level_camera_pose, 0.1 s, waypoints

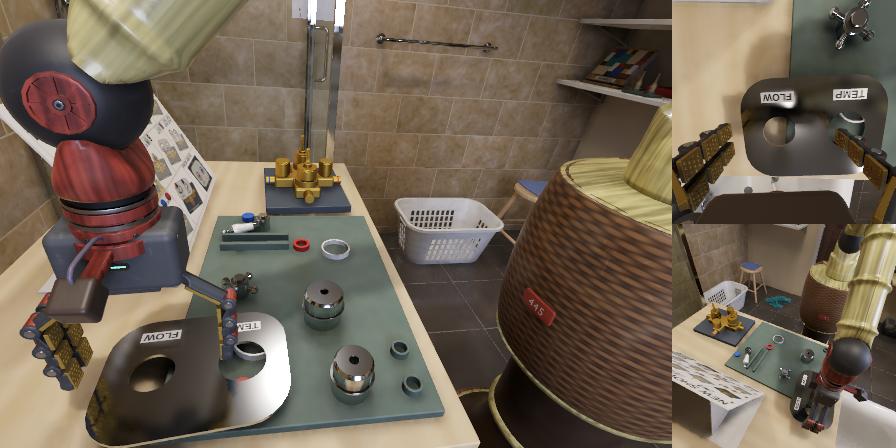R -168 329 238, -1 100 0, 97 1 22, 132. Camera 372, 4 51 86, 100 -8 0
R458582310499600500597501522132

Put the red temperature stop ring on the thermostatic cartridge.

R458577310498600500598502522132
